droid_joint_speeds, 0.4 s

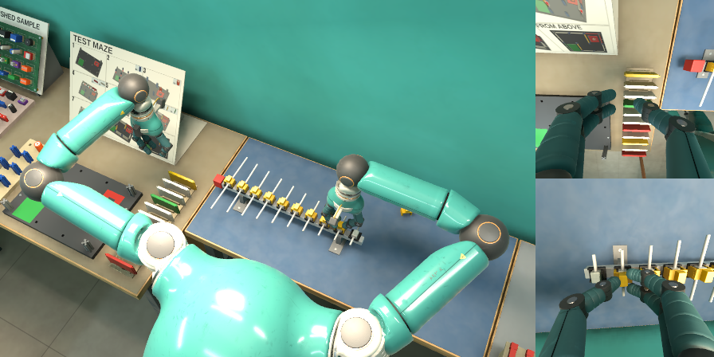R joints 126 61 -72 121 107 -88 -2, 406 -73 101, -1 5 -100, -1 100 5, 7, tips 0 -14 145, 12 10 146, -12 10 146. L joints 132 121 -81 114 -70 104 -68, 368 457 168, 0 0 -100, -3 -100 0, 24, tips 0 21 146, 12 -20 147, -12 -20 147. Torso joints 336. Base. Camera -244 -263 1262, 49 30 -82, 45 -89 -5

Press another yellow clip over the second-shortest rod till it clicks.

[-0.01, 0.00, -0.01, -0.01, -0.01, 0.01, -0.01, 0.97, 0.000, -0.021, 0.008, 0.000, 0.013, 0.004, 0.000, 0.012, 0.004, 0.00, 0.00, 0.00, 0.00, 0.00, 0.00, 0.00, 0.81, 0.000, 0.000, 0.000, 0.000, 0.000, 0.000, 0.000, 0.000, 0.000, 0.000, 0.000, 0.000, 0.000]
